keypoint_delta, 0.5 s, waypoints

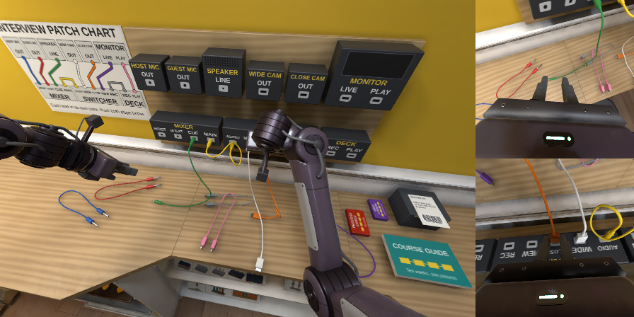R 91 411 460, 11 79 61, -98 0 17, 19. L -312 431 399, 31 82 48, 85 0 -53, 28. Base. Head -2 44. Camera 658, 0 70 72, 100 0 0

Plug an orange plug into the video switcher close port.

R501499506481501501517501495 L500500500
